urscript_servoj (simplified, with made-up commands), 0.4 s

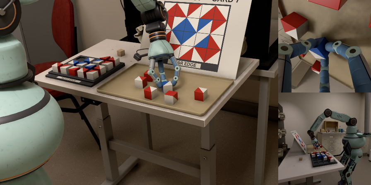R joints 8 61 77 -27 59 29, 461 -173 748, -39 -36 -85, 90 -35 -26, 25, tips 0 -26 146, 9 5 145, -21 12 147. Torso joints 281. Base. Camera -538 -780 1312, 72 52 -45, 55 -83 -9
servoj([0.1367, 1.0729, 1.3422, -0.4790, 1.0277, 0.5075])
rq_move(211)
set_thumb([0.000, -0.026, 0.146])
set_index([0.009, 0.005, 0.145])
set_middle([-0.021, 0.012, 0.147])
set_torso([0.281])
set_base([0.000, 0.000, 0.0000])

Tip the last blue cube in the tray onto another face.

servoj([0.1366, 1.0717, 1.3447, -0.4798, 1.0248, 0.5087])
rq_move(205)
set_thumb([0.000, -0.029, 0.145])
set_index([0.011, 0.006, 0.145])
set_middle([-0.022, 0.013, 0.147])
set_base([0.000, 0.000, 0.0002])
